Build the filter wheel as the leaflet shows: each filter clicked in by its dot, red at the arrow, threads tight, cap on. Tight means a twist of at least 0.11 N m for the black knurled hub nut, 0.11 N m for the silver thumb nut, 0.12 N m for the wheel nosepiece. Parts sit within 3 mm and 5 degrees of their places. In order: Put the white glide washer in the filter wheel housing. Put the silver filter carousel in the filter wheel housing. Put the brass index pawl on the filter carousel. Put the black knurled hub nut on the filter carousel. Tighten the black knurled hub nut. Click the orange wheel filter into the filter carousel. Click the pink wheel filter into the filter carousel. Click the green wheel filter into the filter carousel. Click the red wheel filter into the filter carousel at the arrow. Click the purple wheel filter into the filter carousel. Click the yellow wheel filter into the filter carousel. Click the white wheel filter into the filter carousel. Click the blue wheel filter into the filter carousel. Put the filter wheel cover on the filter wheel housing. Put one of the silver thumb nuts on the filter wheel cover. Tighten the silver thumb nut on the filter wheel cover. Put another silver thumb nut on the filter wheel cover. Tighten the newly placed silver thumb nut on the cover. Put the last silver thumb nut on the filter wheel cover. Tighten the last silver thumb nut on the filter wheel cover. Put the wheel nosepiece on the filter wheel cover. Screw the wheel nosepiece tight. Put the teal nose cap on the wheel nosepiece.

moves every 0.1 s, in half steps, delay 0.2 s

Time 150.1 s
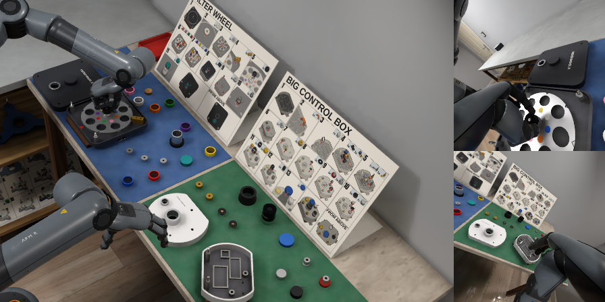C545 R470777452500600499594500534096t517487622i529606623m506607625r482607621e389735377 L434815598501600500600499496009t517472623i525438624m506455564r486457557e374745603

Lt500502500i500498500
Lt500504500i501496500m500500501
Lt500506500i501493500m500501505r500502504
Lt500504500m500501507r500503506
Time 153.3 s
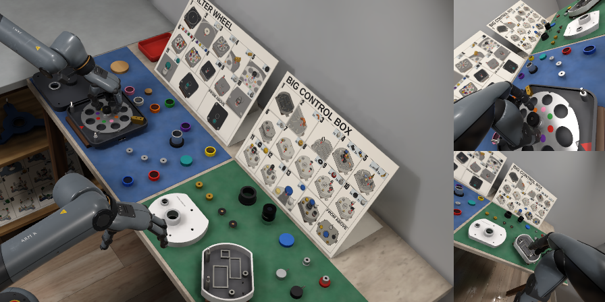C545 R470777452500600499594500534096t517487622i529606623m506607625r482607621e389735377 L433815598499600500400499497021t517479623i526428624m506456575r487460567e325739613

L498500501500494500500
hold
L500500500500500500500
hold
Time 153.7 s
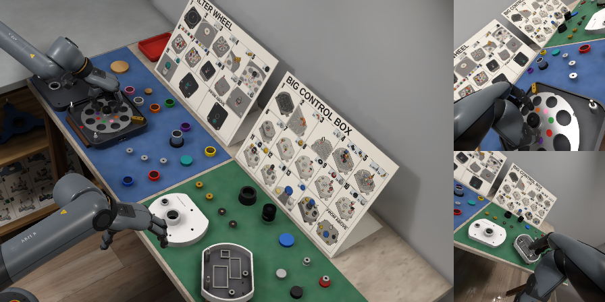C545 R470777452500600499594500534096t517487622i529606623m506607625r482607621e389735377 L433815598499600500402499480021t517479623i526428624m506456575r487460567e325739613

Lt500499500
Lt500494500i500505500
Lt500489500i499510500
Lt500490500i499510500
Lt500501500i500501500
Lt501489497i499508497m500501498r500500498
Lt502478492i498520491m500500497r500500497
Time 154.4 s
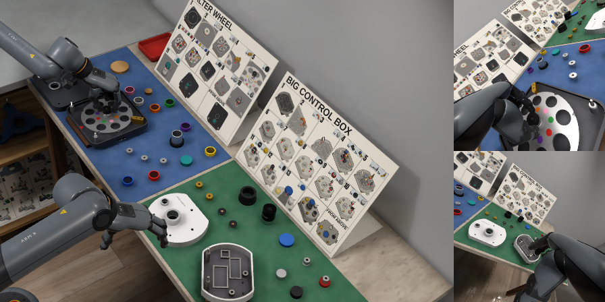C545 R470777452501600499594500534096t517487622i529606623m506607625r482607621e389735377 L433815598499600500402499480011t517473624i525435625m506456575r487460567e325739613

Lt502483495i499514495m500500497r500500497
Lt503481495i499516495m500500497r500500497
Lm500500497r500500497
Lt503485496i499513496m500500497r500500497
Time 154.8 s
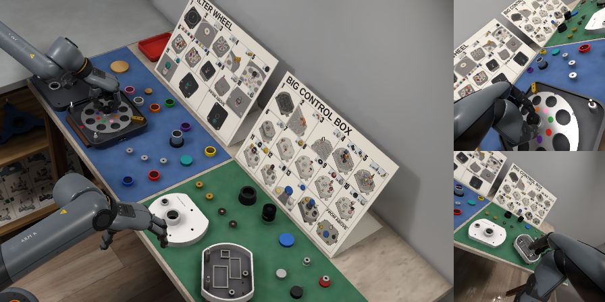C545 R470777452501600499594500534096t517487622i529606623m506607625r482607621e389735377 L433815598499600500402499480009t516472623i525437624m506456572r487460564e325739613

Lt503481494i499516494m500500497r500500497
Lm500500497
Lm500500497r500499497
Lt504478493i499519493m500500497
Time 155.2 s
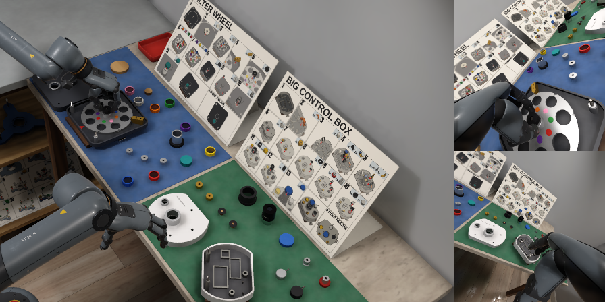C545 R470777452501600499594500534096t517487622i529606623m506607625r482607621e389735377 L433815598499600500402499480009t516472623i525436624m506456568r487460560e325739613

Lt504474491i498523490
Lt505471489i498526488m500499498r500499499
Lt506466486i498530485
L500500500500504500500r500499499
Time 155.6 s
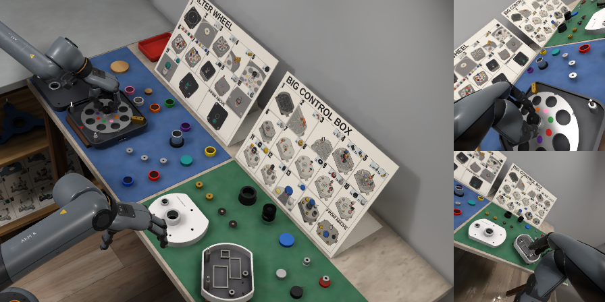C545 R470777451501600499594500534096t517487622i529606623m506607625r482607621e389735377 L433815598499600500402499480009t515472623i525437624m506456564r487459557e325739613

L500500500500508500500
L502500501500512500500r500499500
L502498501500512500500
L502498501500510500500
L502500501500508500500
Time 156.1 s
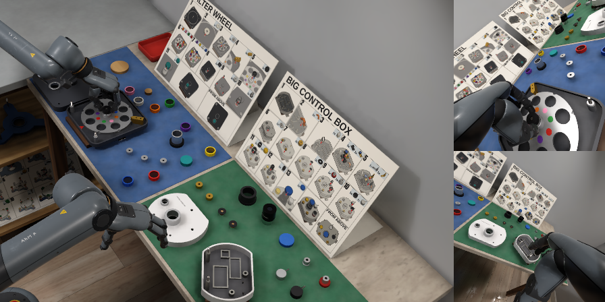C545 R470777451501600499594500534096t517487622i529606623m506607625r482607621e389735377 L433815598499600500401499485009t516471623i525437624m506455563r486457556e324739613

hold
L500498500500504500500
L500500500500506500500
L500500500500500500500
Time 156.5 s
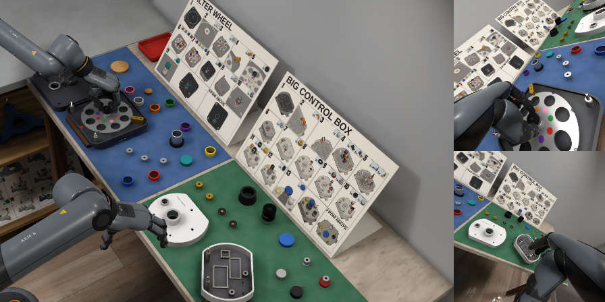C545 R470777452501600499594500534096t517487622i529606623m506607625r482607621e389735377 L433815598499600500401499490009t517472623i525437624m506455563r486457557e324739613

hold
hold
hold
hold
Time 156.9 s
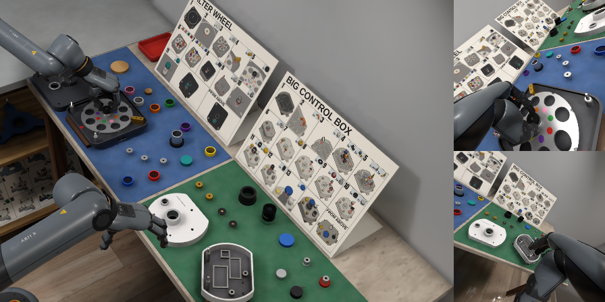C545 R470777452501600499594500534096t517487622i529606623m506607625r482607621e389735377 L433815598499600500400499490009t517472623i525437624m506455563r486457557e324739613

Lt504471488i498526488
Lt502487496i499511496
Lt500501500i500499500
Lt500501500
Lt500501500i500499500
Lt500501500i500499500
Lt500504500i500496500m500500501
Lt500510500i501490500m500501505r500502504
Lt500508500i501492500m500500506r500501505
Lt500504500m500500506r500501505
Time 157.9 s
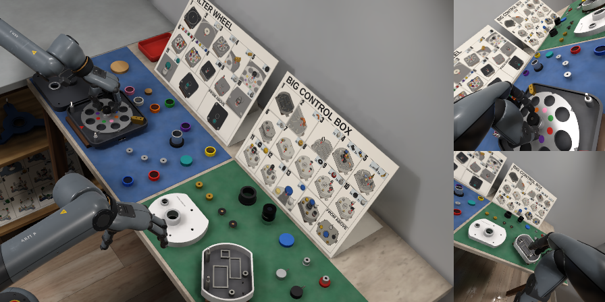C545 R470777452501600499594500534096t517487622i529606623m506607625r482607621e389735377 L433815598499600500400499491017t517477623i525432624m506455564r486457557e324739613

Lm500500506r500501505
Lm500501505r500501505
Lr500501504
hold
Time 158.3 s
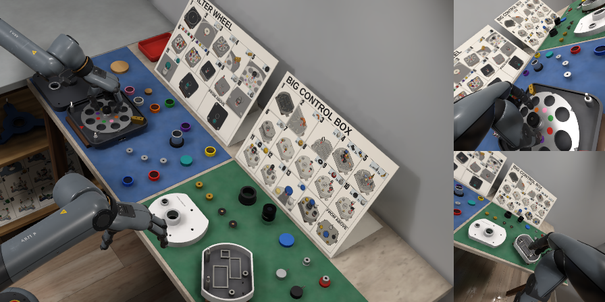C545 R470777452501600499594500534096t517487622i529606623m506607625r482607621e389735377 L433815598499600500400499491025t517483623i526425624m506456572r487459564e324739613

Lm500500501
hold
L500494500
L502488499
L502476499
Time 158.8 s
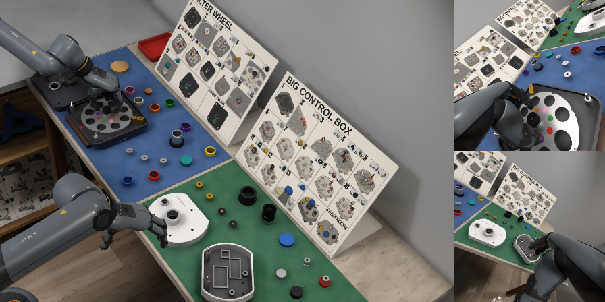C545 R470777452500600499594500534096t517487622i529606623m506607625r482607621e389735377 L433815598499600500400499491025t517482623i526425624m506456575r487460567e324739613

L502466501500502500500
L510466507500510500500
L523472514500518500500
L534482517500526500500
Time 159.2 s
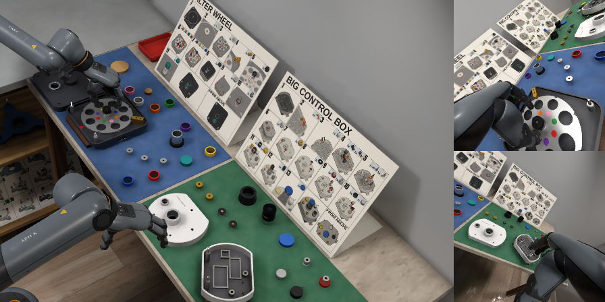C545 R470777452501600499594500534096t517487622i529606623m506607625r482607621e389735377 L434809599499600500400499492025t517482623i526425624m506456575r487460567e323739612

L540492518500532500500
L543500519500534500500
L541502520500534500500
L540502518500534500500
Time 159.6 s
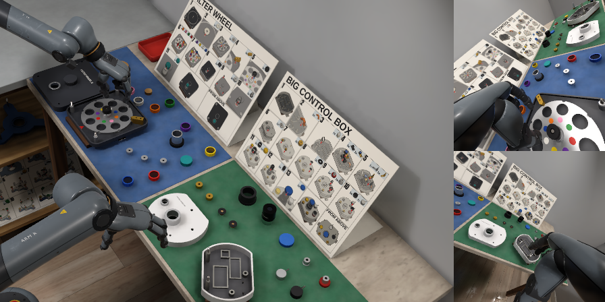C545 R470777452501600499594500534096t517487622i529606623m506607625r482607621e389735377 L441806603499600500401499513025t517482623i526425624m506456575r487460567e329737612

L540502518502536499500
L541504520502536499500
L541504520500534500500e563512495
L540506518500534500500e566516492
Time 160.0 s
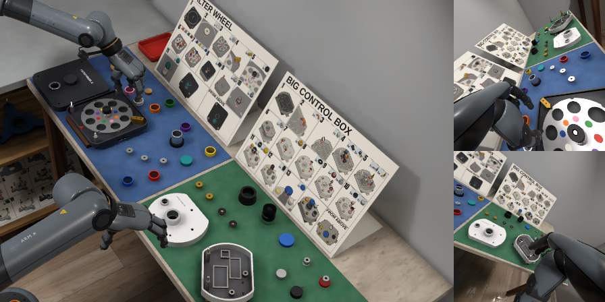C545 R470777452501600499594500534096t517487622i529606623m506607625r482607621e389735377 L450807607499600501408499538025t517482623i526425624m506456575r487460567e341737612

L540504518500534500500
L541506520500532500500
L539508520500530500500
L536516517500530500500
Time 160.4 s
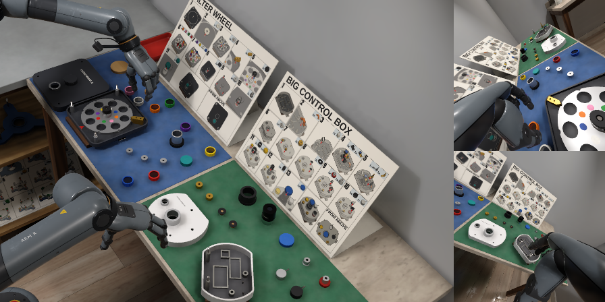C545 R470777452501600499594500534096t517487622i529606623m506607625r482607621e389734377 L459808611499600500420499560025t517482623i526425624m506456575r487460567e356741611

L533526516502526499500
L524536510502518499500
L512544505500510500500
L505544503
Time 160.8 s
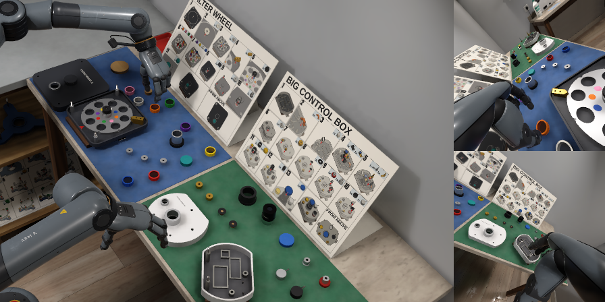C545 R470777452501600499594500534096t517487622i529606623m506607625r482607621e389734377 L467812614499600501435499576025t517482623i526425624m506456575r487460567e371749606

L502538499
L501528498e508508498
L500522500e505504496
L502516501
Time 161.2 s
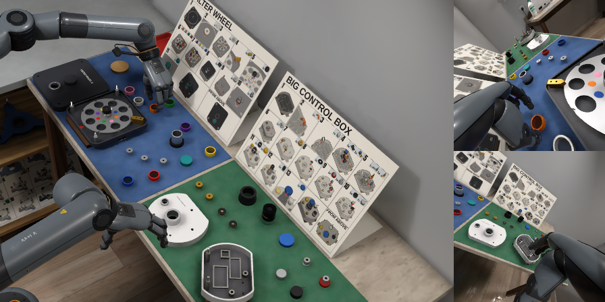C545 R470777452501600499594500534096t517487622i529606623m506607625r482607621e389734377 L468821615499600500437499577025t517482623i526425624m506456575r487460567e376756604

L500512500
L500506500
hold
hold
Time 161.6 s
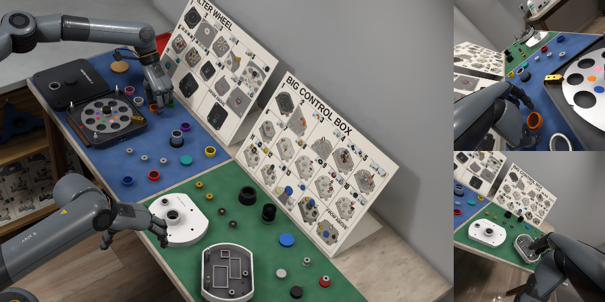C545 R470777452500600499594500534096t517487622i529606623m506607625r482607621e389735377 L468825615499600500437499577025t517482623i526425624m506456575r487460567e377757603

L500500500t500498500
L498502501t500493500i499506500
Lt500489500i499511500
Lt500497500i500502500m500500499
Lt500501500i500499500m500499500
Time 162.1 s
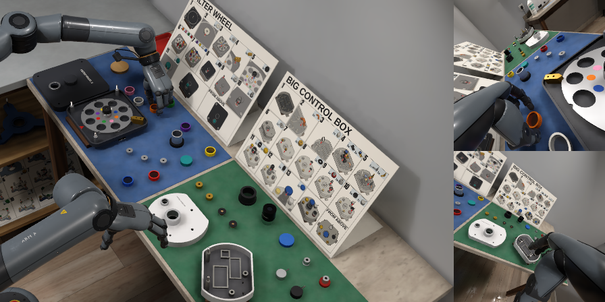C545 R470777452500600499594500534096t517487622i529606623m506607625r482607621e389735377 L468825615499600501437499577019t517478623i526429624m506456575r487460567e377757603

Lt501497499i500503499m500500499
Lt501492498i499509498m500500497r500500497
Lt501489498i499511498
L500498500m500500497r500500497
